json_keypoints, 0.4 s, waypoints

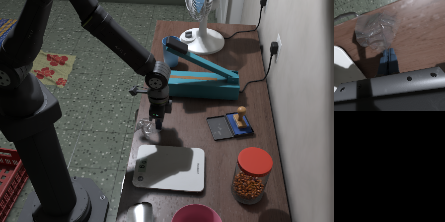R 420 322 838, 0 0 -100, -68 74 0, 1. Camera 1104 -221 1759, -55 46 -70, 64 77 0
{"arm": {"points": [420.0, 322.1, 957.9, 427.7, 314.0, 838.0, 413.2, 329.8, 837.9]}}

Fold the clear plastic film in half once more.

{"arm": {"points": [431.1, 319.4, 958.5, 437.1, 308.8, 838.5, 425.8, 329.4, 838.4]}}
